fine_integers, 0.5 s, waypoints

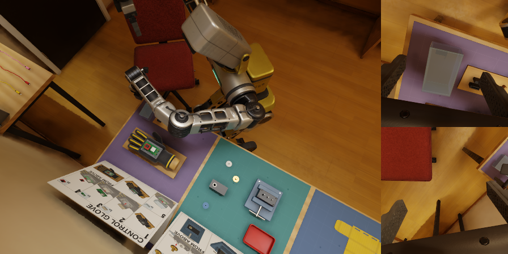R 372 -281 1130, 0 0 -100, 0 100 0, 110. L 444 -71 867, 0 0 -100, -71 71 0, 100. Base. Camera 336 496 1778, -5 -36 -93, -94 32 -8
37174,-28073,113016,0,-31414,1,11000,44370,-7057,86686,-11985,29018,6,10031,0,0,0

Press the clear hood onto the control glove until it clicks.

37161,-28091,112985,-8,-31419,-7,11000,44915,-6468,85914,-11993,29009,-11,7845,-9,-2,1
